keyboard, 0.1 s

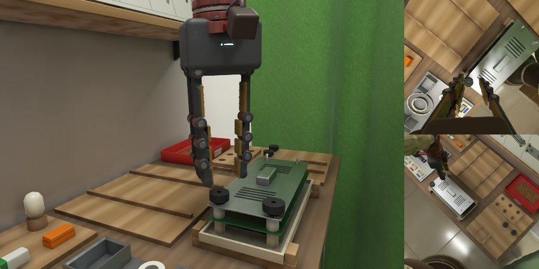R 23 124 364, 1 100 0, 97 -1 26, 38. Camera 1056, -1 22 97, 100 3 0

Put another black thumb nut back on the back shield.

> d9 r1 w20 q1
